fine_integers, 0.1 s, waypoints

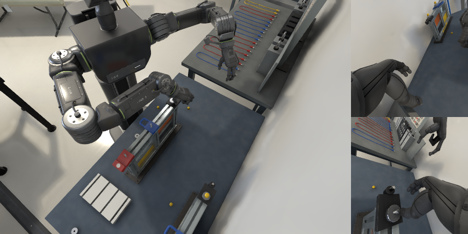R 372 134 269, 0 0 -100, 35 94 0, 44, tips 12 15 104, 20 72 105, 6 73 105, -8 34 56, -18 33 49. L 397 355 342, 0 0 -100, -98 18 0, 62, tips 13 -2 104, 20 -76 105, 5 -77 105, -8 -33 56, -18 -33 50. Base. Camera 747 -193 965, -40 32 -86, 59 81 2
37217,13441,26929,5506,30913,36,4449,1209,1530,10449,2045,7215,10545,575,7261,10522,-841,3387,5558,-1847,3348,4929,39693,35509,34235,20145,-24085,9,6196,1257,-199,10398,2022,-7648,10510,522,-7662,10497,-824,-3350,5581,-1772,-3279,4995,0,0,0

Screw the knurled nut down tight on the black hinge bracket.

35023,11889,26980,5732,30854,-79,5462,1241,441,10437,2043,7233,10544,568,7194,10535,-846,3479,5507,-1805,3381,4908,39648,35545,34235,20025,-24192,65,6196,1252,-217,10398,2024,-7649,10509,520,-7674,10499,-829,-3342,5582,-1751,-3276,4992,9,-20,-3
